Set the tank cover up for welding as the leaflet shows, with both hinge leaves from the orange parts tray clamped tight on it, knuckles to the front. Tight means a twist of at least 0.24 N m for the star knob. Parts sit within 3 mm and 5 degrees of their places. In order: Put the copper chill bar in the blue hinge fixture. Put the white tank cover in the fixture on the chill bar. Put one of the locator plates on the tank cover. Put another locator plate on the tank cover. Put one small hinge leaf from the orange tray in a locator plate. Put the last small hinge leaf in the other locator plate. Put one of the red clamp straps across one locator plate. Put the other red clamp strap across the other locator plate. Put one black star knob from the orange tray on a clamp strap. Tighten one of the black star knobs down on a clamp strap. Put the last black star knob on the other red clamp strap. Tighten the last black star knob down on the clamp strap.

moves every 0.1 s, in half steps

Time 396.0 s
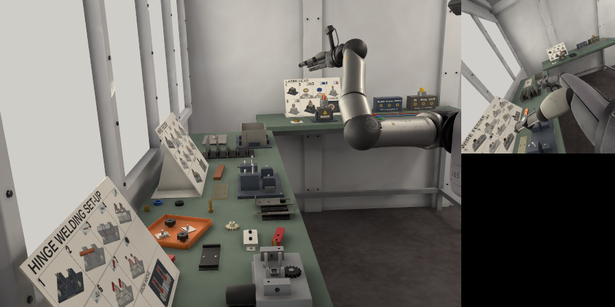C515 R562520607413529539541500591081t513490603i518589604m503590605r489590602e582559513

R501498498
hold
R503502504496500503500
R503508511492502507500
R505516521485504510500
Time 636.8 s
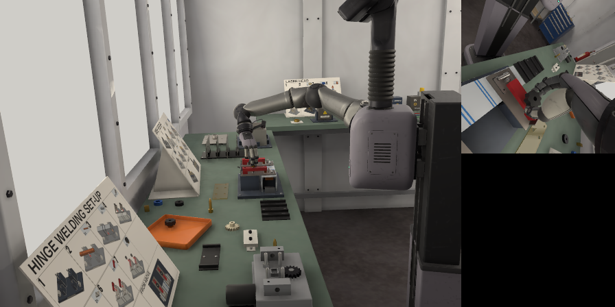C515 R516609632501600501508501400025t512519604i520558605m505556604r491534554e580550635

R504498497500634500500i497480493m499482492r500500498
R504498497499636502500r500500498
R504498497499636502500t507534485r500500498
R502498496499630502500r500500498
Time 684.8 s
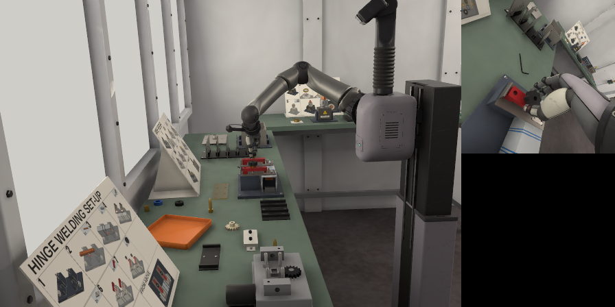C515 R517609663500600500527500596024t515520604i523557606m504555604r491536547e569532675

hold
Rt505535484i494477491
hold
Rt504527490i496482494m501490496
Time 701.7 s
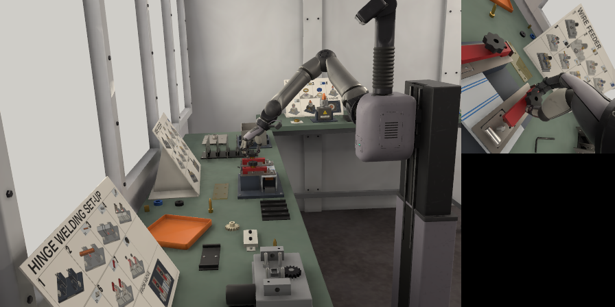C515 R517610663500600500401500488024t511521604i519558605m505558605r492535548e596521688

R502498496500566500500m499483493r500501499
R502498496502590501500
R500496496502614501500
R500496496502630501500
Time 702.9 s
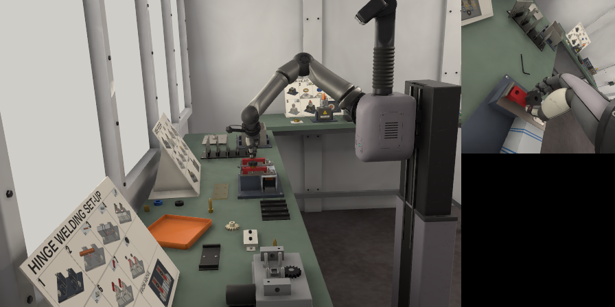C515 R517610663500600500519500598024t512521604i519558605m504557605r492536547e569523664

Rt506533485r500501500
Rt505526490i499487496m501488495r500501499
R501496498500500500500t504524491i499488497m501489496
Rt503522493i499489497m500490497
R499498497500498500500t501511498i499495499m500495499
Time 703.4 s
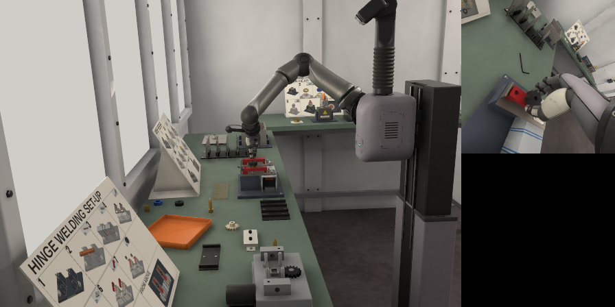C515 R517610663500600500522500598025t513520604i520559605m505557605r492537546e569523664

R499498497500496500500t499500500i499500500m499500500r500500501
R499498497500484500500t500499500i500502500m500501500
R501498498500468500500t500498500i500503500m500502500e515492515
R501498498500438500500t500497500i500503500m500503500
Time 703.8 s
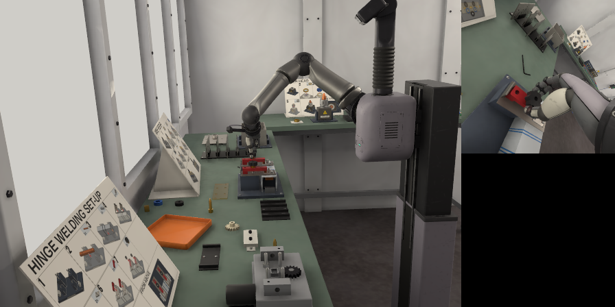C515 R517610663500600500513500599030t512518604i520561605m504559605r492537547e570523665

R501498498500408500500t500492499i500507500m500507499r500499503e546480541
R501498498500386500500t500494500i500505500m501507499r500499504
R504498497500378500500t500497500i500502500m501504500r500499504e568488568
R505498496500376500500r500499504
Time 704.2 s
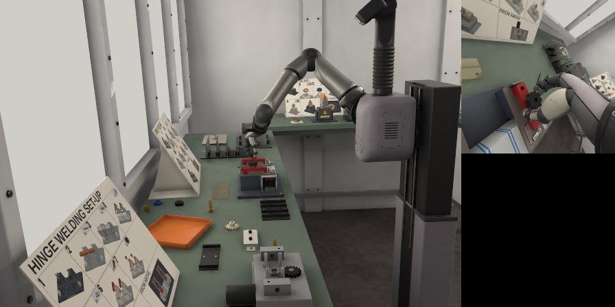C515 R517610664500600500453500588042t512512604i520567605m505566605r492535551e579519673

R503500495499374502500r500499504
R502500496499374502500t500501500r500499503
R502498496499374502500r500499502
R502498496502392501500
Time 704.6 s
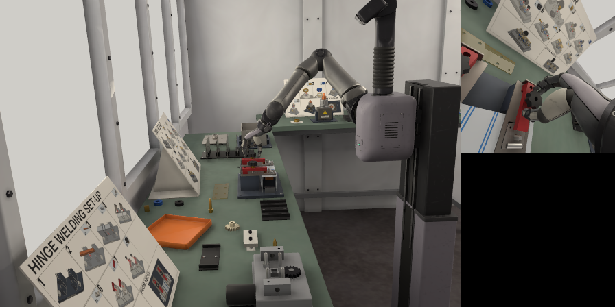C515 R517610663500600499409501540041t512513604i519566605m505566605r492534554e592521686

R502498496502414501500
R499498497502434501500
R496496498501442503500e514512517
R498498499501444503500
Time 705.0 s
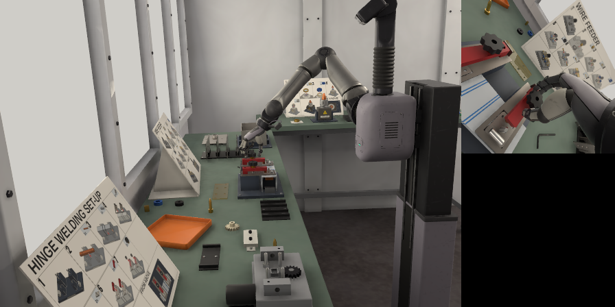C515 R517610663500600500401500485041t512513604i519566605m505566605r492534555e595520686

R500500500499436502500
R502500501500426500500
R503498499500416500500
R501498498500404500500
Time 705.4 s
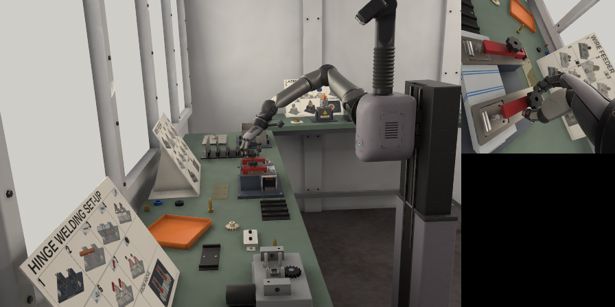C515 R517610663500600500412500452041t512513604i519566605m505566605r492534555e601540701

R501498498500392500500
R501498498499382502500
R502496496497374501500
R500496496497372501500
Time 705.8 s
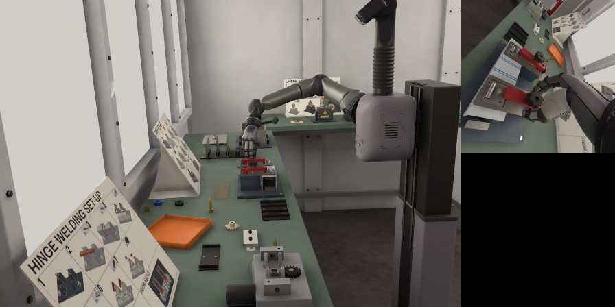C515 R517610664501600501468501405041t512513604i519566605m505566605r492534555e592548701

R498498495497372501500t500503500i500497500m500497500
R498498495499372502500t500505500i500495500m500495500
R500498496499378502500m500495500
R502498496500414500500t500504500i500496500m500495500
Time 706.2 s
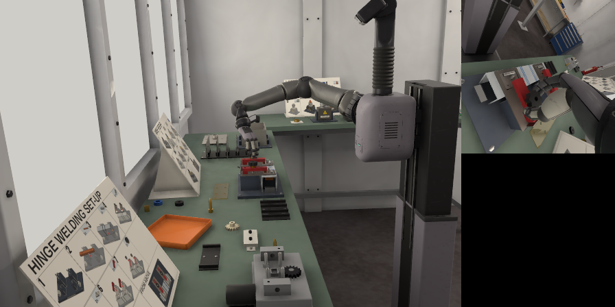C515 R517610663499600500543500410033t512517604i519562605m505562605r492534555e575548690

Rt500504500i500496500m500495500
R504498497501488498500t500504500i500496500m500495500
R503498499500504500500t500499500i500501500m501500500
R503498499500524500500t501513497i500495499m500495498r500500499
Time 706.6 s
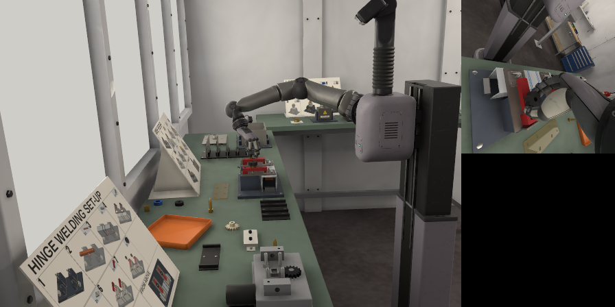C515 R517610663500600499558499419029t512517605i520559605m505559606r492534555e572549687

R503498499500548500500t503527491i499488497m500488495r500500498
R503498499502582501500t504536484i498482494m499482492e561500551
R504498497502612501500r500500498
R504498497500630500500t506535485i498481494m499482492r500500498
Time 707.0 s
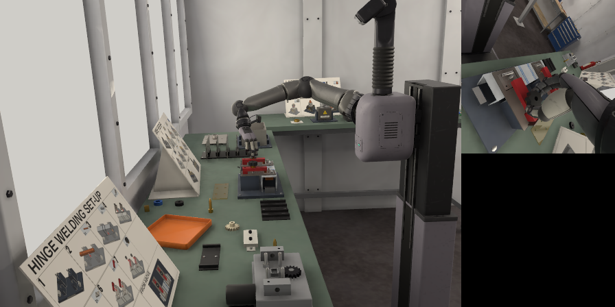C515 R517610663500600500529500404024t511521604i520558605m505558605r492534553e580548694

R504498497497636501500r500500498
R504498497497632501500r500500498
R502498496499628502500r500500498
R503498495499616502500
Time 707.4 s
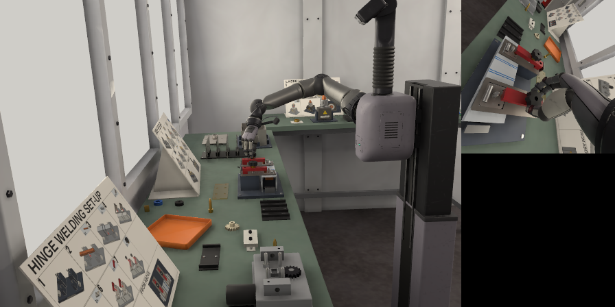C515 R517610664501600501443501418024t510521604i521558605m504557605r492534551e597547702

R501498494499602502500t508534484r500500498
R501498494499590502500
R500498496499580502500
R502498496499566502500t508535484r500501499
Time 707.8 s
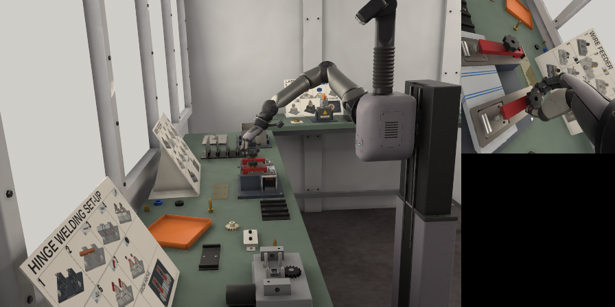C515 R517610664500600501407500462024t511521604i521557605m504557605r492534549e599531696

R505498496498554499500e458384384
R505498496498546499500e480448444
R503498495500544500500e500500500
R502498496499544502500t509535484i497481493m501483493r500501499
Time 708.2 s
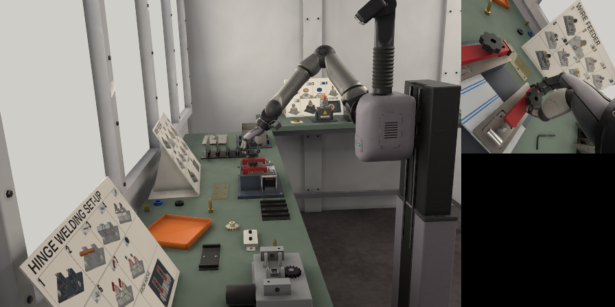C515 R517610663501600500400501492024t511521604i521558605m504557605r492535548e595518684

R502498496501550503500
R501498494502576501500
R501498494500606500500
R501498494500628500500
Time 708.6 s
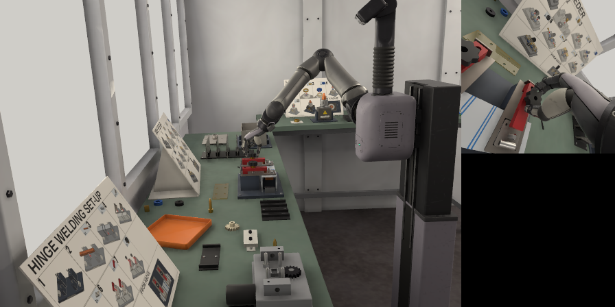C515 R517610664501600500406501534024t512521604i521558605m506557605r492536547e592521685

R499498493502636501500
R498498495502638501500
R498498495502638501500
R498498495502638501500e426522431
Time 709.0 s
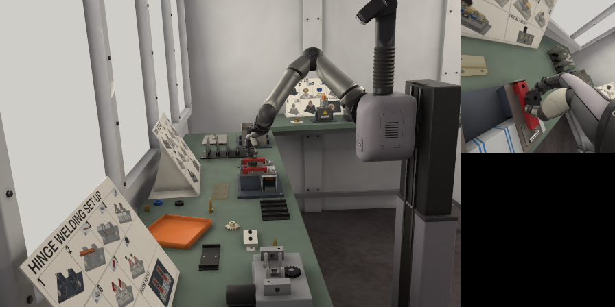C515 R517610664500600499461501592024t513520604i521557605m506557605r492536547e578519672

R498498495502630501500
R497498496500592500500
R497498496500548500500
hold
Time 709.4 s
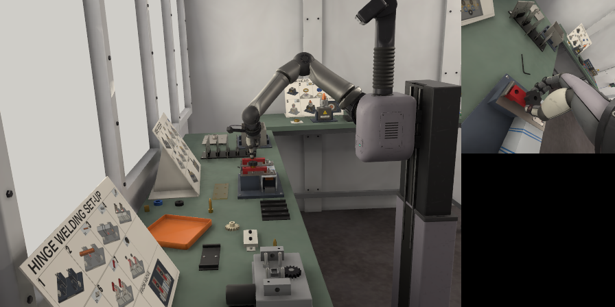C515 R517610663500600500520500598024t513521604i521557605m506557605r492536547e570523664

hold
hold
R496498498500498500500t506528490i497485495m499487495
R496498498500494500500t502510498i499495499m499495499
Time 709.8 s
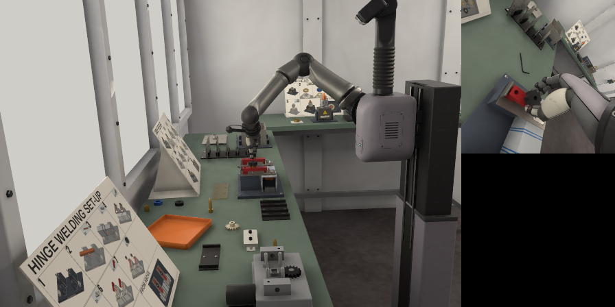C515 R517610663500600500521500598024t513520604i521558605m506557605r492536547e569523664

R496498498500478500500t500499500i500501500m500501500
R496498498502460501500t500498500i500502500m500502500e517490516
R499498497502428501500t500497500i500503500m501503500
R499498497502398501500t500497500i500504500m501504500
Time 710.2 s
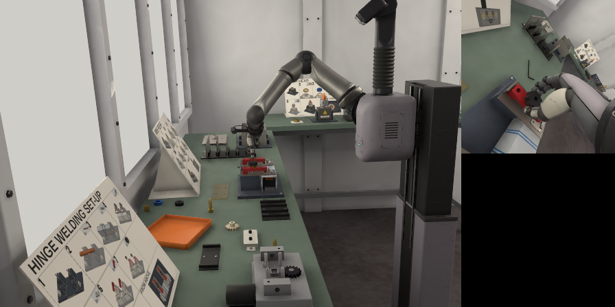C515 R517610664500600500492500600031t513517605i521561605m506560606r492536547e572522666

R499498497500380500500t500493500i500507500m500508500r500499504e563480559
R502498496500372500500t500495500i499504500m499506500r500498505
R503498495500372500500t500498500m499503500r500498505
R505498496500372500500r500499504e579514581
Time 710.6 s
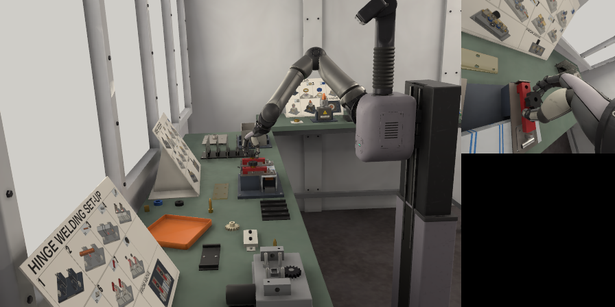C515 R517610663500600500425500566041t513512605i520566605m505566605r492534552e584519677

R503498495500372500500r500500503
R504500497500376500500
R502500496499396502500r500500502
R502498496499422502500r500500501
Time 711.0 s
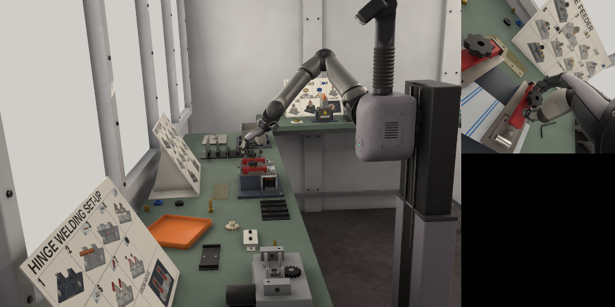C515 R518610663501600500400501508041t513513605i520566605m505566605r492534555e595521687

R499496497501440503500e506492497
R496496498501448503500
R496498500501446503500
R500500500500436500500
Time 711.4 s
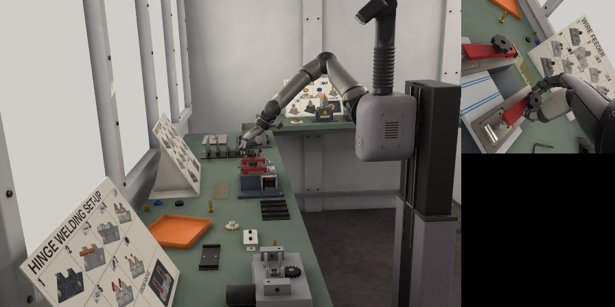C515 R517610663500600500405500469041t513513605i520566605m505566605r492534555e597524691

R503500499500422500500
R503498499500410500500
R503498499500398500500
R501498498500386500500t500504500i500496500m500495500
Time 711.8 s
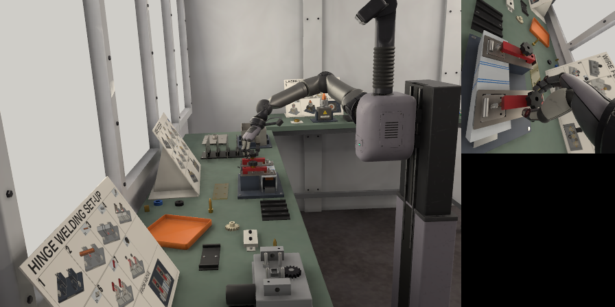C515 R517610663501600501435501424040t513513605i520565605m505566605r492534555e599545703

R501498498499378502500t500505500i500495500
R500496496496380503500t500505500i500495500m500495500
R498496495496416503500t500505500i500495500m500494500
Rt500504500i500495500m500499500
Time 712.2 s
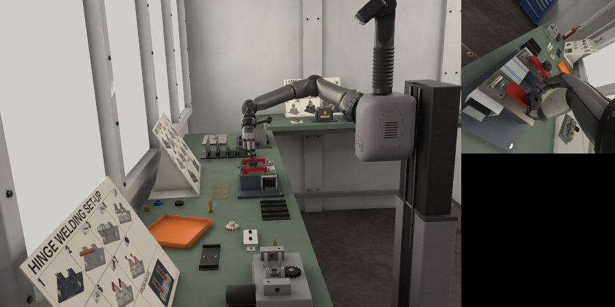C515 R517610663500600499490499400029t513518605i520559605m505559606r492534555e587548698

R502498496t500499500i500495500
R504498497502506501500t500507498i499497499m500496498
R504500497500526500500t501522493i498491497m500488496r500500498
R503500499500552500500t502529490i498488496m499486495
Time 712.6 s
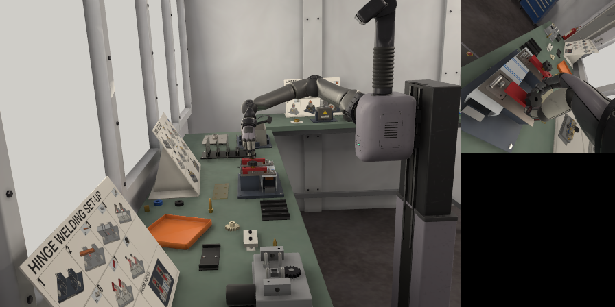C515 R517610663500600499488499401027t512519604i520558605m505558605r492534555e587548698

R503498499500584500500t503527491r500500497
R503498499503608499500t504527490i498487496m499487495e572494527
R502498496500614500500t505530488i498485495m500485494r500500498
R500498496499610502500t506533486i498482494m500483493r500500498
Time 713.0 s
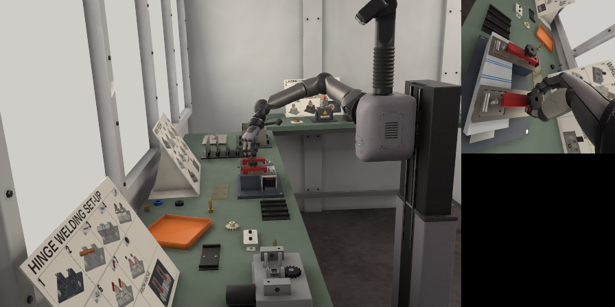C515 R517610663501600501436501423025t511521604i520558605m504558605r492534552e598546703

R500498496499598502500t506535485i498481494m500482493r500500498e515404467
R500498496499578502500r500500498
R502498496499560502500t506535484r500500498
R501498498500550500500i498483494r500501498e469390410
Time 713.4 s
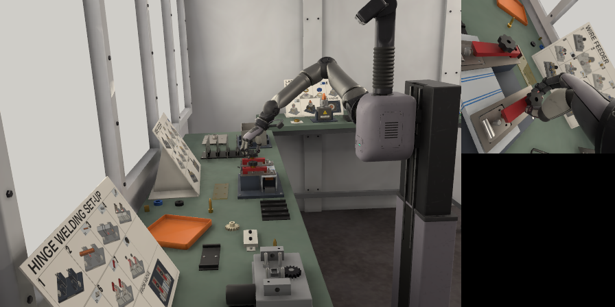C515 R517610663499600500405499468025t511520604i520557605m505557605r492534549e599529695

R503498499500546500500e459398394
R504498497501544498500e467428414
R504498497501544498500t507535484r500501499
R502500496500568500500
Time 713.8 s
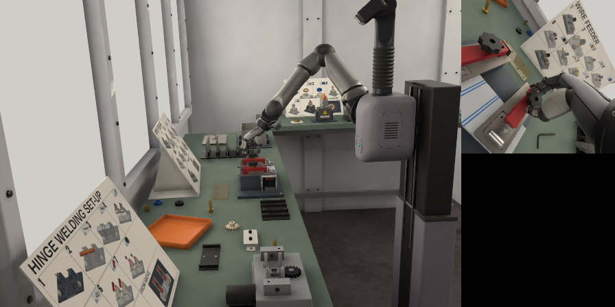C515 R517610663500600500400500491024t511521604i521557605m505558605r492535548e594516682

R501498498500600500500e482522513
R501498498501624503500
R499498497502634501500i496481493r500501499
R500498496502620501500
